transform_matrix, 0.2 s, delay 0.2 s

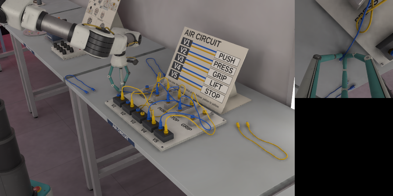R 449 -407 5, 5 13 -99, -95 33 0, 5, tips 0 -12 198, 7 5 197, -2 5 197. Base. Camera -1042 -1351 902, 78 41 -48, 43 -90 -7
matrix: -0.322 -0.945 0.049 0.449 -0.937 0.326 0.130 -0.407 -0.138 -0.004 -0.990 0.005; gripper: 0.005; thumb: 0.000 -0.012 0.198; index: 0.007 0.005 0.197; middle: -0.002 0.005 0.197
base: 0.000 0.000 0.000

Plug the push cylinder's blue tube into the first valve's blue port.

matrix: -0.318 -0.947 0.045 0.448 -0.938 0.321 0.132 -0.407 -0.139 0.000 -0.990 0.040; gripper: 0.022; thumb: 0.001 0.011 0.189; index: -0.012 -0.013 0.186; middle: 0.006 -0.016 0.189
